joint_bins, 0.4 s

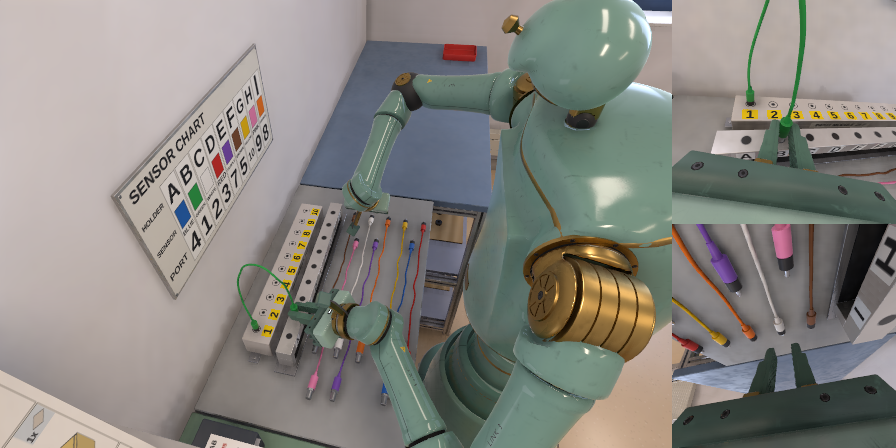R joints 83 32 -110 107 111 -131 39, 403 -251 60, 0 -59 -81, 100 0 0, 21. L joints 21 37 -51 120 -2 -61 75, 495 127 91, 88 -23 -42, -26 -97 0, 14. Torso joints 324. Base. Camera 269 549 836, 20 -67 -72, -97 -24 -5

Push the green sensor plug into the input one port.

128 128 128 128 128 128 128 50 126 127 127 123 123 133 129 0 128 128 128 128
